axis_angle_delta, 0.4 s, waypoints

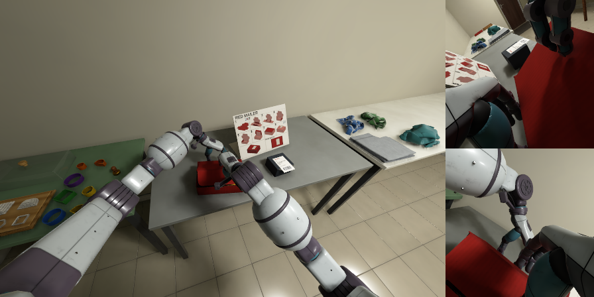R 625 -11 950, 31 9 -95, 91 25 33, 57, tips 21 19 153, 30 96 154, 6 96 154. L 785 39 856, -4 -1 -100, -19 98 0, 47, tips 21 -24 153, 30 -92 155, 6 -92 155. Base. Head 0 42. Camera 155 0 1518, 74 0 -67, 0 -100 0

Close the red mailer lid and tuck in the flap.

right position: 0.9 0.2 -0.6; rotation: 0.24 -0.96 0.16 0.3; gripper: 5.3; thumb: 0.1 0.4 0.1
left position: -0.1 0.0 0.0; rotation: -0.29 0.96 -0.02 0.1; gripper: 4.7; thumb: 0.0 0.0 0.0; index: 0.0 0.1 0.0; middle: 0.0 -0.1 0.0
base: 0.0 0.0 0.0
